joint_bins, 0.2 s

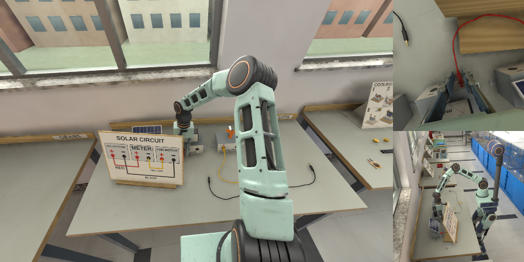R joints 10 54 35 92 -30 50 -144, 518 155 55, -12 7 -99, 0 100 7, 26. Torso joints 389. Base. Camera 1 128 728, 70 -6 -71, -9 -100 0

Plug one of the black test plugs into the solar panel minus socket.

127 125 126 131 132 127 128 70 129 128 128 128
